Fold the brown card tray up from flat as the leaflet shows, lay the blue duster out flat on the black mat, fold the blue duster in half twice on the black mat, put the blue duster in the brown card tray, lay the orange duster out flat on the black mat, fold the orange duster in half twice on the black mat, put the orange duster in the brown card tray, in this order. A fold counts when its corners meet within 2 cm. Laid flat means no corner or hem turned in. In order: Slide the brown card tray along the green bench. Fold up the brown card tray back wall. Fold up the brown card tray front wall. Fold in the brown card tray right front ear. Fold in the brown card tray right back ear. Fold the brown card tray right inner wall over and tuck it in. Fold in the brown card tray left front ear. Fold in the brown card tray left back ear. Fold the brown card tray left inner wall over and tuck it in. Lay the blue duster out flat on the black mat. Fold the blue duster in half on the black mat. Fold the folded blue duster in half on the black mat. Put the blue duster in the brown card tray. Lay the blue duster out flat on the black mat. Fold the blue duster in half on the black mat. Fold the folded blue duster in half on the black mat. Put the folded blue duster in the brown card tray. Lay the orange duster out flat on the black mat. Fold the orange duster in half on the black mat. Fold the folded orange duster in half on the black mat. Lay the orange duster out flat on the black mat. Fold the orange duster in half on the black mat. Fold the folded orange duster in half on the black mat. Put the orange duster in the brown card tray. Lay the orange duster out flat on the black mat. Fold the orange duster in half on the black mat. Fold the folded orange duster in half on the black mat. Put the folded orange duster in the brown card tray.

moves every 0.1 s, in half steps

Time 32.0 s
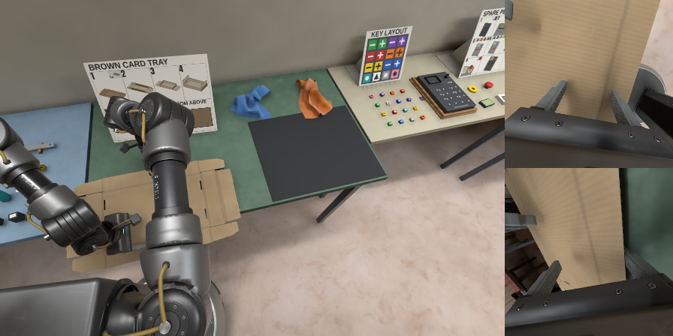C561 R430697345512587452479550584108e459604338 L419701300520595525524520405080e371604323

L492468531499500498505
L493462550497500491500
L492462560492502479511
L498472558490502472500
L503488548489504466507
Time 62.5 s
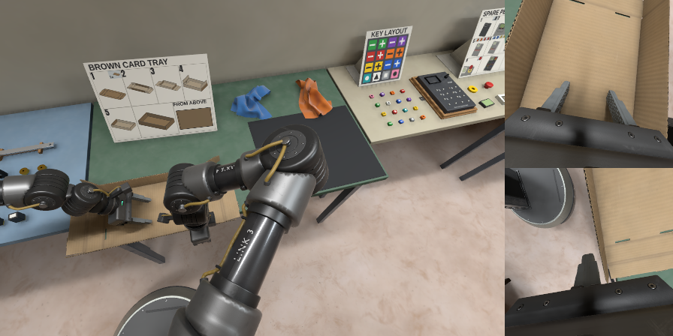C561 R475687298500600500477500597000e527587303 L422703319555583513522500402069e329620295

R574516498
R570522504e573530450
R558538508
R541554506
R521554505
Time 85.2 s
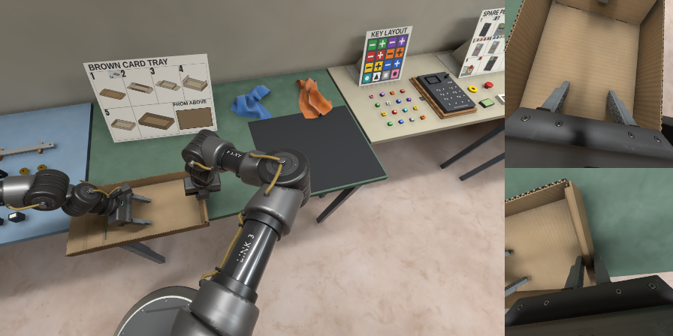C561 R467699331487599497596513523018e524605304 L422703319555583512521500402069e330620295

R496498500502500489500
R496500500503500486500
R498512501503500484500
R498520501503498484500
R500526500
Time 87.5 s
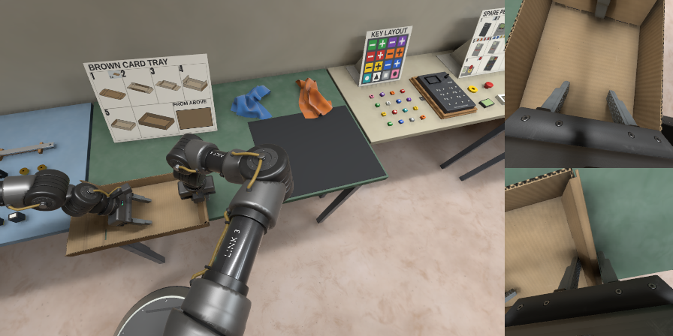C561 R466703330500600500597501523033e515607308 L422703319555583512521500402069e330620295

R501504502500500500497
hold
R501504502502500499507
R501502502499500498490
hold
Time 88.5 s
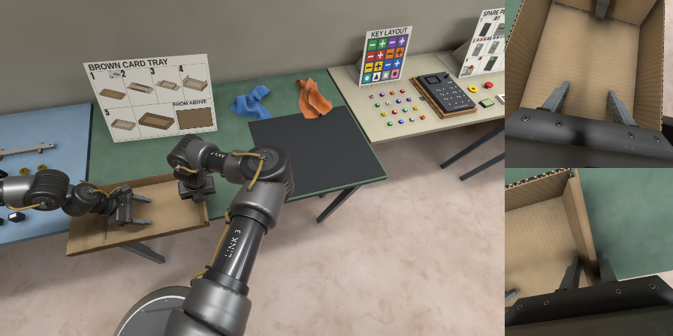C561 R466703330499600500597501523030e516608308 L422703319555583512521500402069e330620295

R501502502499500498490
R505502502499500498490
R506500504500500500490
R508500504500500500490
R508500504501500497490
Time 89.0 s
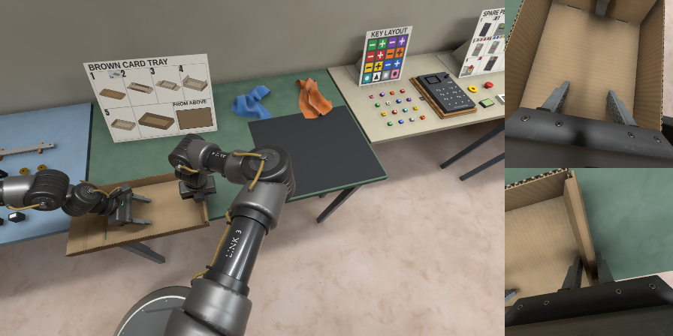C561 R466703331498600500597502523024e516608307 L422703319555583512521500402069e330620295

R508500505501500497490
R508500504500500496490
R508500504500500496490
R506502504500500496492e491492505
R503502503500500496493
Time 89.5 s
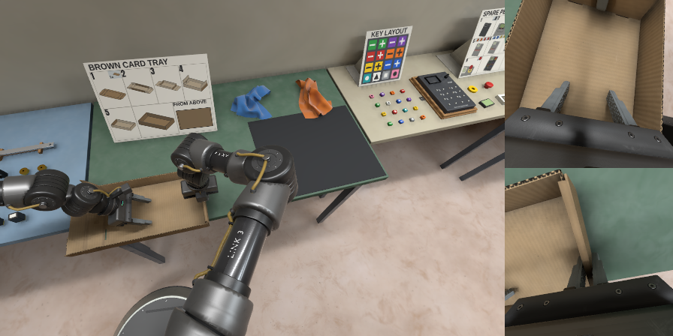C561 R468703331498600499597502523012e517607307 L422703319555583512521500402069e330620295

R501502504501500497494
R499502503501500497495
R499502503
hold
hold
R499502503500500500507
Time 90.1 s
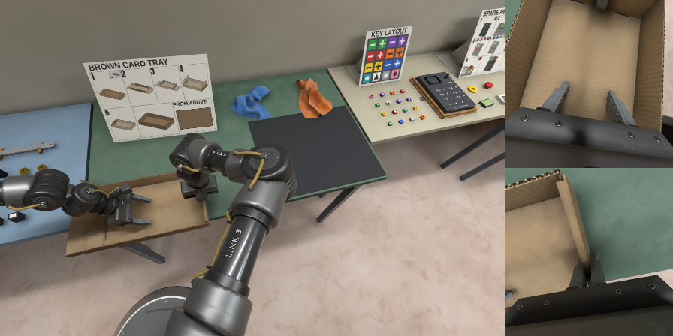C561 R468703331500600500597500523008e516606308 L422703319555583512521500402069e329620295

hold
R499504503
R499506503
R499508503
R499512503
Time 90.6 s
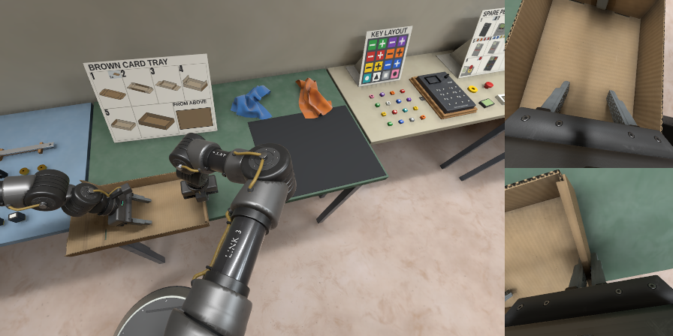C561 R468703331500600500597500523009e516606308 L422703319555583512521500402069e330620295

R499514503
R499516503
hold
R498514501500500500507
hold
hold
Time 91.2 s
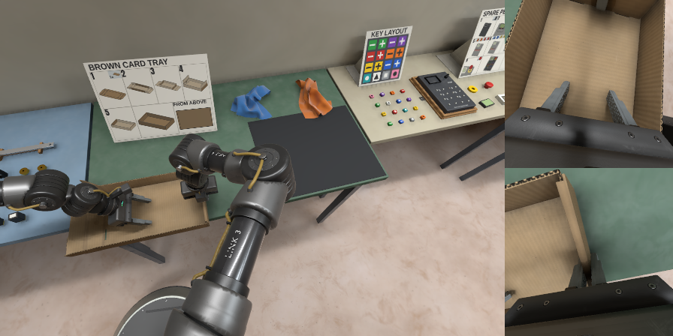C561 R468703331501600501597499523009e516607308 L422703319555583512521500402069e330620295

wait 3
R498514501
R498516501
R498516501
R498516501
R498516501
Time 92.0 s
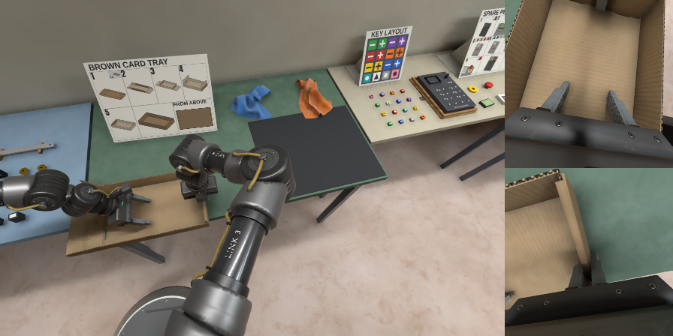C561 R468704331501600501597499523009e516607308 L422703319555583512521500402069e330620295

hold
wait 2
R498510501498498501523
R498508501
R498504501
R500498500
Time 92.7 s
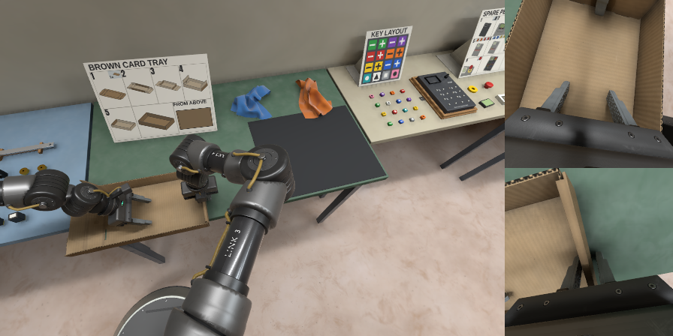C561 R468705331501600500597499523027e516607308 L422703319555583512521500402069e329620295

hold
R501498502
R501494502
R501490502
hold
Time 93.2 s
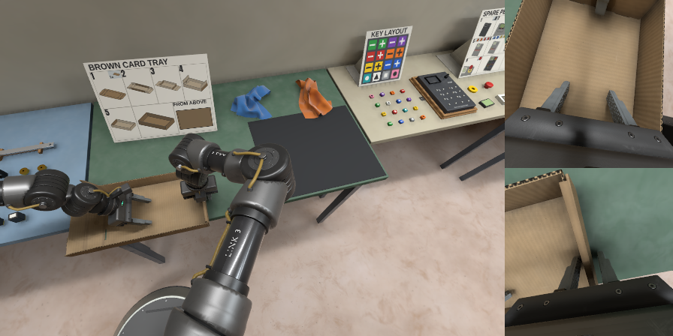C561 R468703331500600500597500524032e516607308 L422703319555583512521500402069e329620295

hold
hold
R501484502 L499496498
R501464502 L497476499499500503460
R498436501 L488448492498500505460
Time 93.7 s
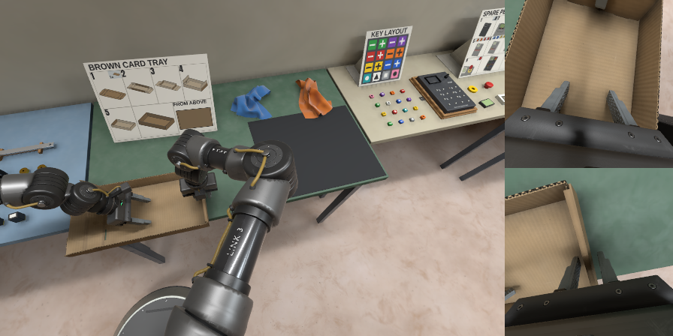C561 R468698332500600500597500523032e517604308 L422701319554583511521500402070e329619295

R492422496500500500540e503446503 L475428479498500511460
R470428494500500500540e483438511 L455432465496498518460e491456505
R447450490500500500540e459450517 L440446454494498525460e490422508
R428478484500500500540 L427464446491498529463
R417496482498500501532 L424472443492500531500
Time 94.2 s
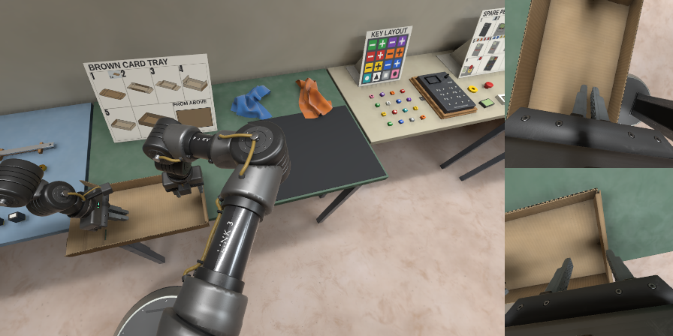C561 R457685329500600500597500523069e511593310 L409687308538592508523500403001e326602297

R413508479 L427480435492500531500
R411510479500500500500e422510520 L430484432493500528500
R418518479 L433492427493498526500
R424530479 L434498424494498525500e510464503
R446552486 L437500427494500524500
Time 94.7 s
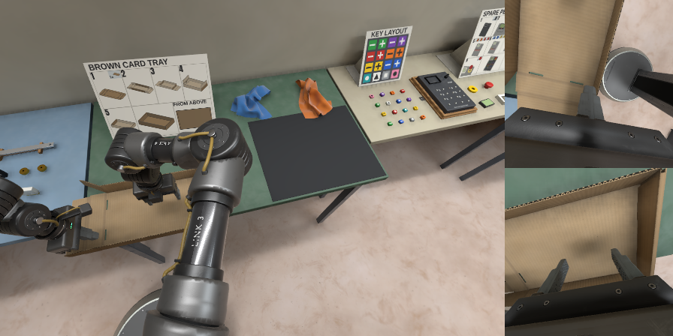C561 R437690324500600500597500523080e493597314 L392684291516599504524500403000e326592298

R467570491 L441508426493500522500
R488570496 L445518425493500522500
R496556500 L447530430494500519500
R500536500 L457552446497502514500
R500524500 L471568462497502510500
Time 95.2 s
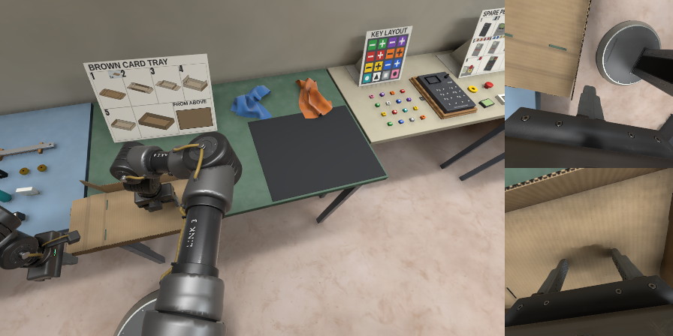C561 R434704323500600500597500523080e487607314 L380692276502600500523500403000e329594298

R500516500 L484568480
R500516500 L493554492499500503500
L497530499
hold
hold
hold
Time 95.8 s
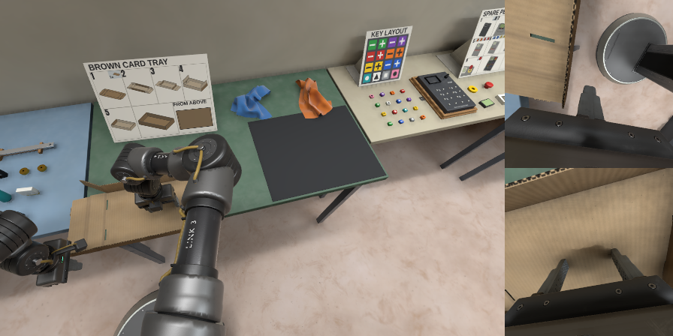C561 R434705323500600500597500523080e487608314 L378701274500600500523500403000e329605298

hold
hold
L501500504
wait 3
L496500523
L489500545e478482498
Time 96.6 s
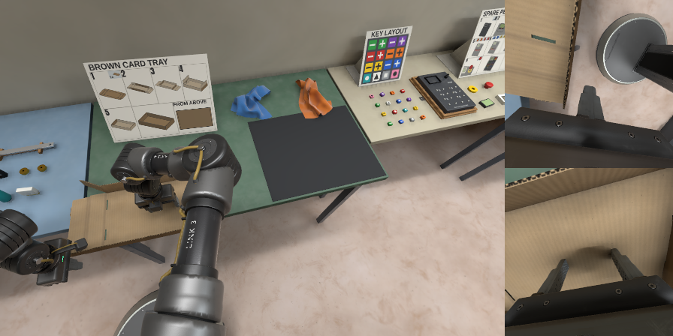C561 R434705323500600500597500523080e487608314 L378701275500600500523500403000e329604298

L485500557
L484498555
L492496554
L500496558
L513496559
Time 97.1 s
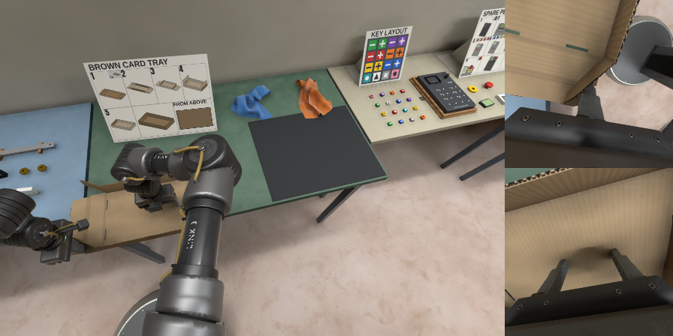C561 R434705323500600500597500523080e487609314 L376700289500600500523500403000e324601297

L525498561
L540500556
L550500548
L555500535
L553502523e555500510
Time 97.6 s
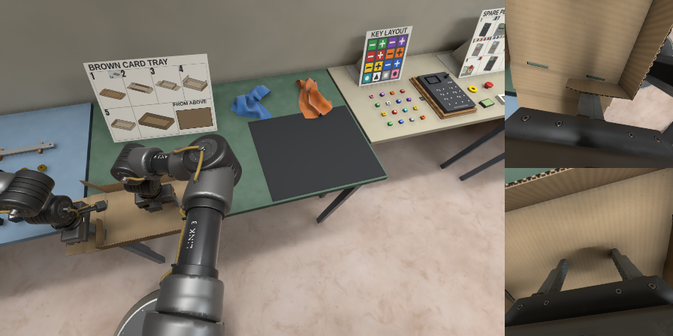C561 R434705323500600500597500523080e487609314 L385700301500600499523499403000e333600299

L551502511
L548502504
L545502496
L538502494
L529504492
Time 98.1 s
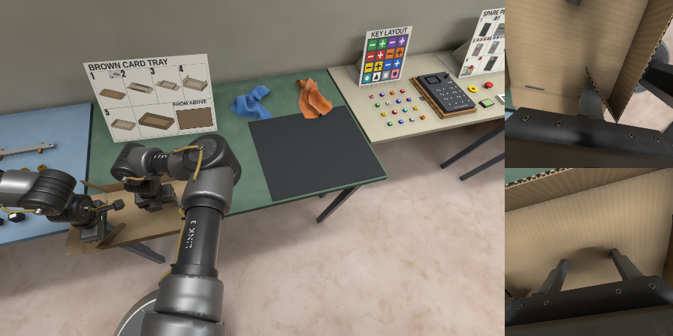C561 R434705323500600500597500523080e487608314 L397700301500600500523500403000e344601300

L517504494
L508502497
hold
hold
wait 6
L484498504
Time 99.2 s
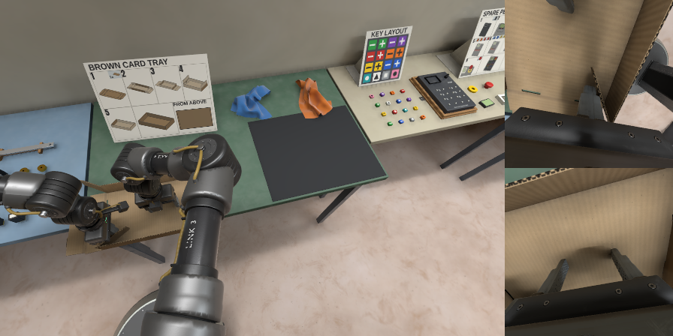C561 R434705323500600500597500523080e487608314 L399701300500600500523500403000e346602301

L465494509
L443486514
L432476517e436468494
L438458527
L452448537
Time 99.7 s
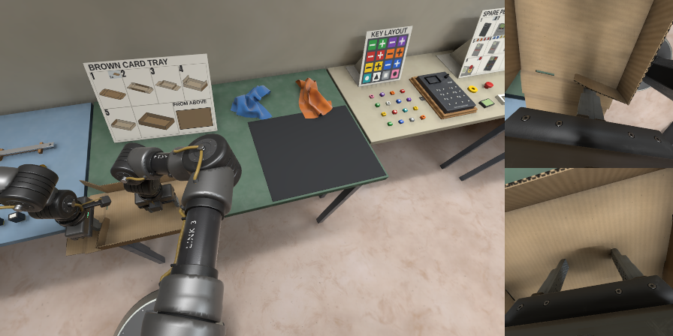C561 R434705323500600500597500523080e487608314 L386696304500600500523500403000e334596299

L467452555
L471466571
L473480582
L473492582
L473498584
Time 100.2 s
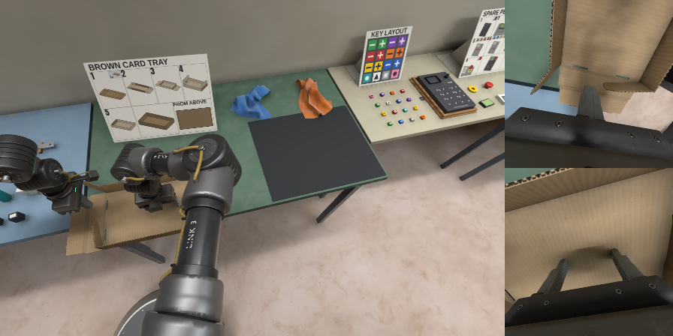C561 R434705323500600500597500523080e487608314 L379688320500600499523499403000e330590298

L474500586e518496504
L474502586
L473506584
L473510582
L471520579
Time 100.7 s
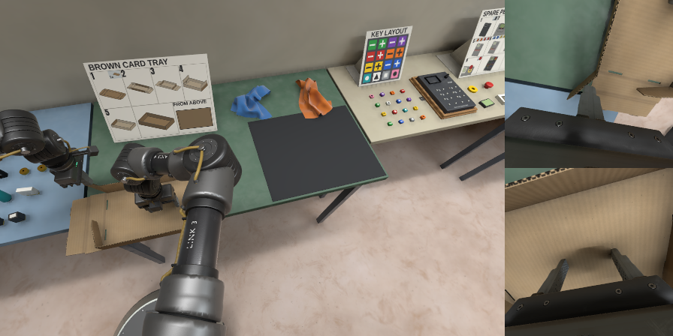C561 R434705323500600500597500523080e487609314 L372688341500600499523499403000e336591300

L476544558
L485564535
L495566515
L498554505
L500530500
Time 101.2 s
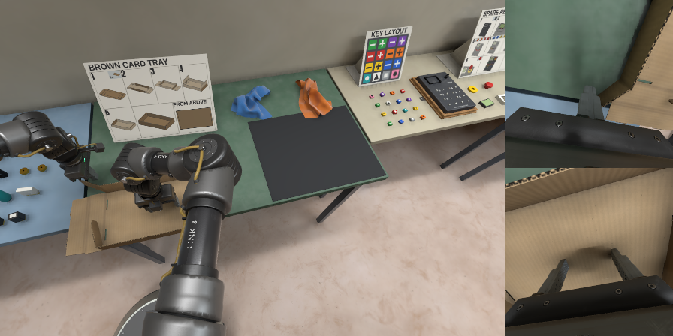C561 R434705323500600500597500523080e487609314 L369701349500600499523499403000e344602300

L500514500
hold
hold
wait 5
L499502496
L494502489
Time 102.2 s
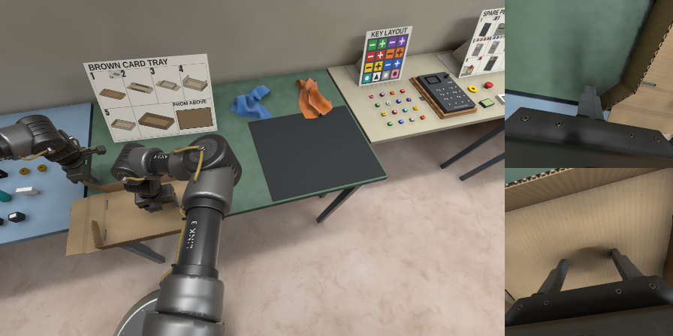C561 R434705323500600500597500523080e487609314 L369702349500600500523500403000e344603300

L482500475e461482497
L472498459
L476496447
L484498440
L498498443
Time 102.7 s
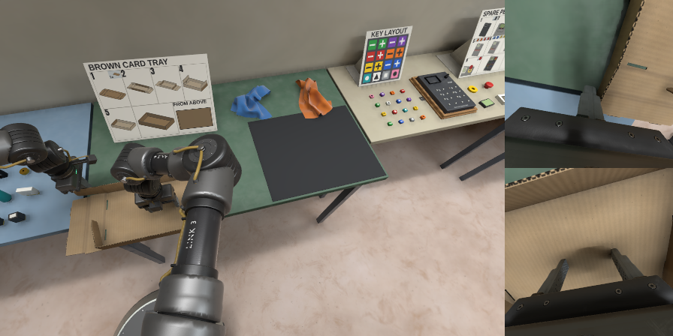C561 R434705323500600500597500523080e487609314 L364702338500600500523500403000e330599299

L508498446
L520498450
L527498452
L540498458
L550498462
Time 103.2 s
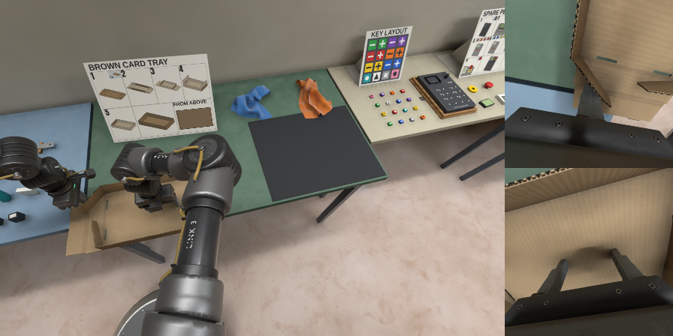C561 R434705323500600500597500523080e487609314 L369701326500600500523500403000e326599298

L562500473e540498509
L567500484
L561500497
L553502506
L547502517
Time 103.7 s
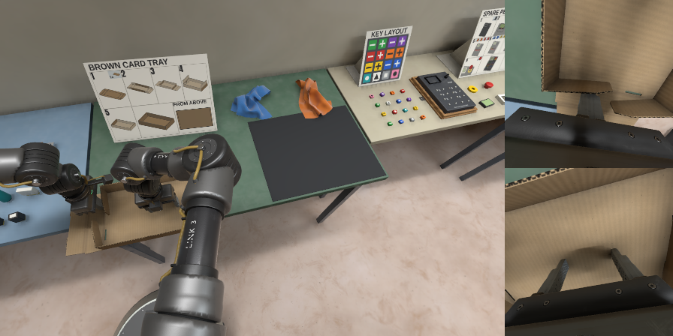C561 R434705323500600500597500523080e487608314 L383700322500600500523500403000e337599300

L542502523
L535502526
L527504526
L519504523
L513502519
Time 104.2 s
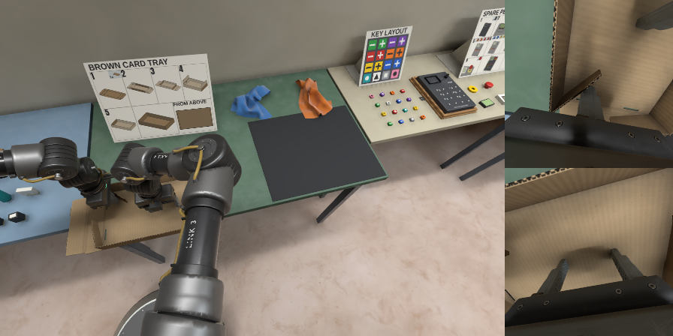C561 R434705323500600500597500523080e487608314 L392701327500600499523499403000e346601301

L507502512
hold
hold
hold
hold
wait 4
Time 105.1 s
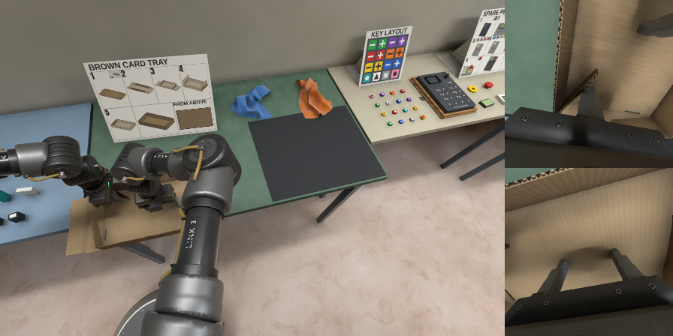C561 R434705323500600500597500523080e487608314 L393701329500600500523500403000e348601301

L486498490
L470494477
L452482467500508500500
L441468462500516500500e430462494
L443456468500526500500
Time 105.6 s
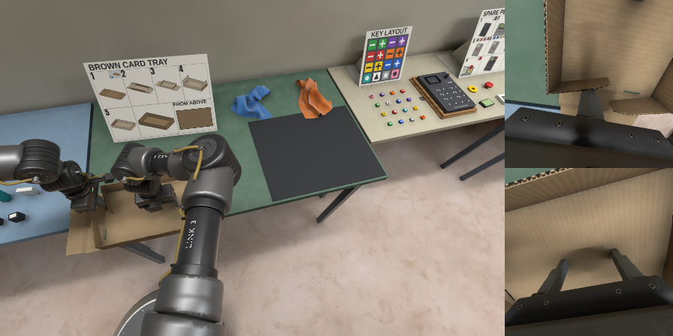C561 R434705323500600500597500523080e487608314 L384698323500600500518500402000e337597300

L457452475498534501500
L467458480499540498500
L471468479500540496500
L469478475502538495500
L469484473505538492500
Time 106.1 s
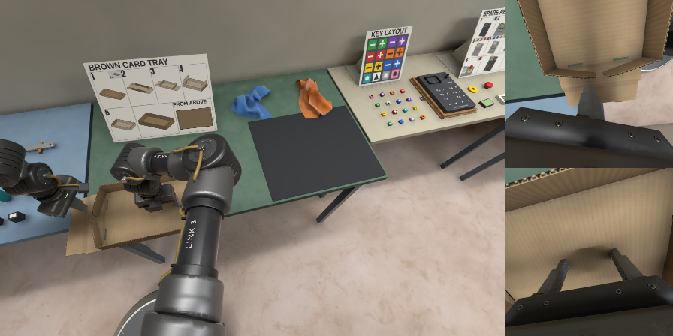C561 R434705323500600500597500523080e487608314 L374688316503600502483502401000e324588297

L470490471507538491500
L472494470507536489500e440488475
L469496469507536489500
L469498469506536487500
L469502467506536487500
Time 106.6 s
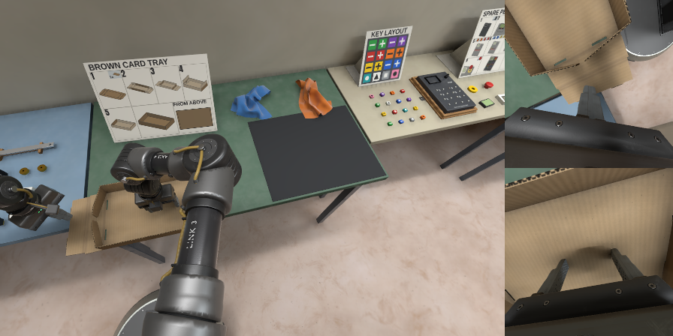C561 R434705323500600500597500523080e487609314 L367686308514599505454511412000e308586290

L471504468508536488500
L474508469510536488500
L476510470510536488500
L476514470510536488500
L478516474512534487500
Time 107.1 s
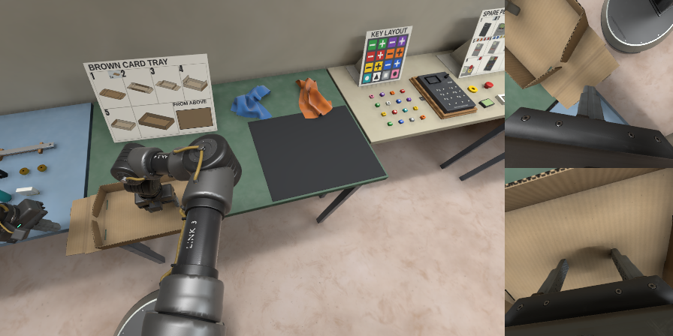C561 R434705323500600500597500523080e487609314 L361688300526596508431525432000e293590281

L480520475512534487500e445524454
L483522476515534488500
L484526480517534487500
L487530481517532487500
L489534481517532487500
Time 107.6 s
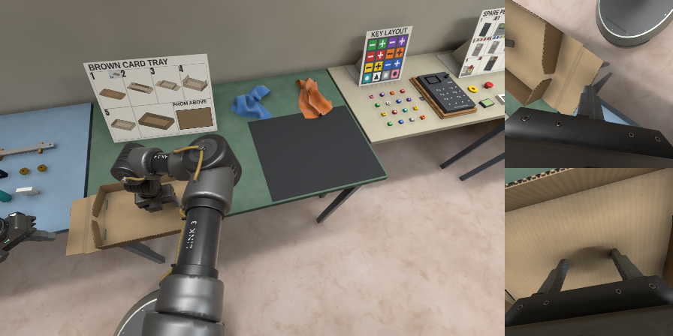C561 R434705323500600500597500523080e487609314 L357694294539591511419540458000e280597270

L491538480517532487500
L492552484515530488500
L495566487513526489500e484562468
L502564493508516493500
L506552498
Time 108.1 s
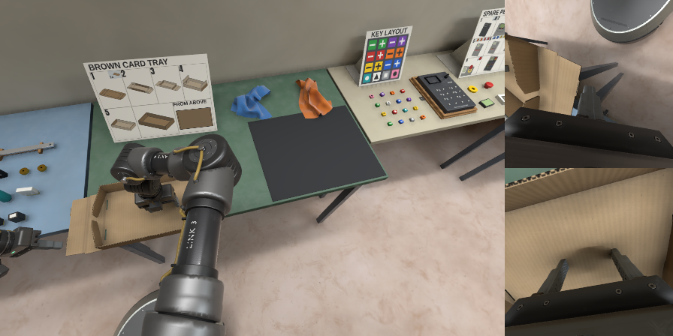C561 R434705323500600500597500523080e487609314 L355708291549587511416550480000e275610261

L507530502
hold
hold
hold
L513502506
L527500509
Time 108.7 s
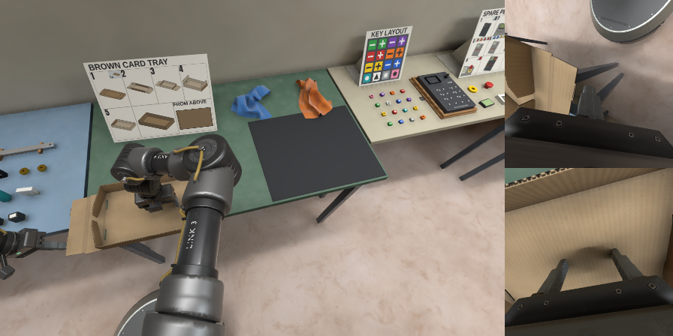C561 R434705323500600500597500523080e487609314 L357710291549587512416550480000e277613263

L526488507499500498500
L515472505500500496500
L510458505503500490500
L515450507505500483524
L517454506506500476500
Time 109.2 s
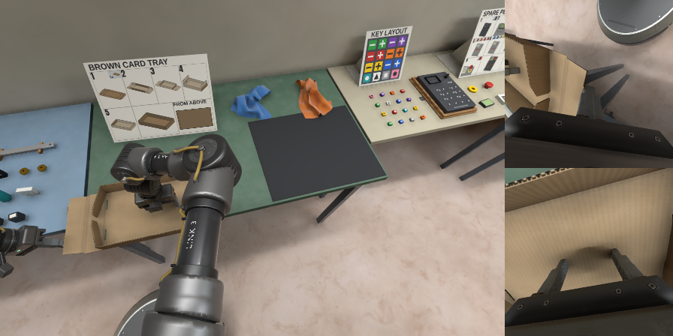C561 R434705323500600500597500523080e487609314 L361704292554583513419555480000e276611262

L517460506507500472540
R501502502 L501502502500500500540
L494516500496500512530
hold
hold
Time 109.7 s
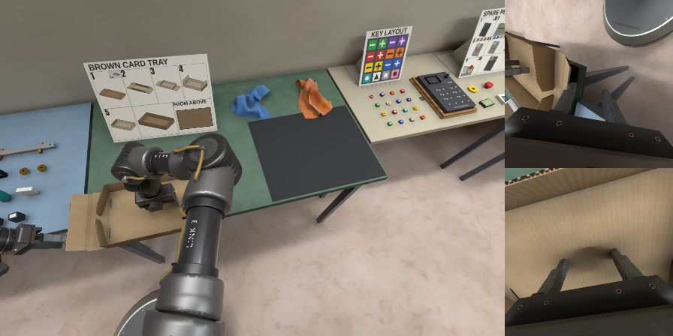C561 R434705324500600500597500523080e487609314 L362702292557581513421558481047e275611260

hold
hold
hold
R500506500
R500510500 L503498501501500497500
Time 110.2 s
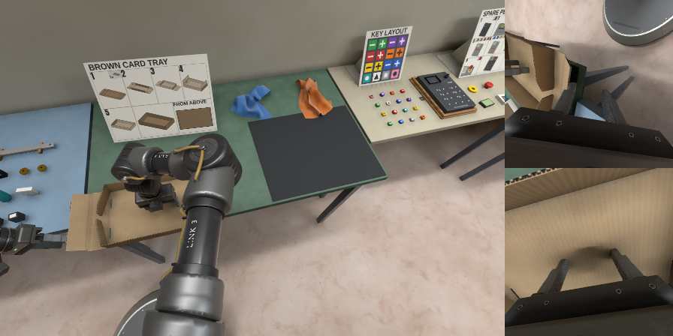C561 R434705324500600500597500523080e487609314 L362702292557581513421558481047e275611260

L515488507505500490500
R500512500 L528476513508500480500
L538468516507500474500
L543468518507500472500
L547470523506500470500
